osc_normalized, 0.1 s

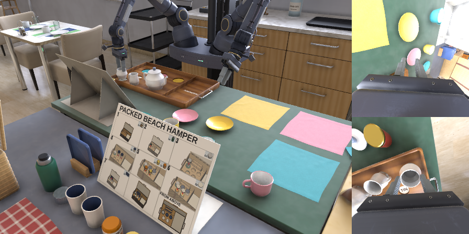R 483 -319 86, 1 0 -100, -25 -97 0, 55. L 461 378 166, 64 -8 -77, 76 -10 64, 25. Base. Camera 1545 1008 711, -66 -56 -51, -63 77 -3

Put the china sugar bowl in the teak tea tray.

[-0.001, 0.001, -0.010, 0.000, 0.000, 0.000, 0.19, 0.000, 0.000, 0.000, 0.000, 0.000, 0.000, 0.54, 0.000, 0.000, 0.000]
